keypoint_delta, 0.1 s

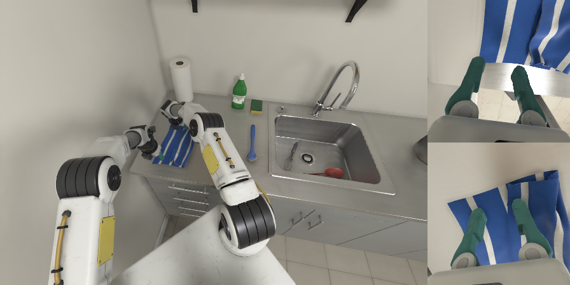R -174 719 671, 9 94 34, 98 -2 -19, 36. L -258 691 463, 3 98 18, 96 2 -27, 36. Camera 1658, 0 79 62, 100 0 0

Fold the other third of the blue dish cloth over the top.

R482498497500497505500497506 L495501508499500500498500498
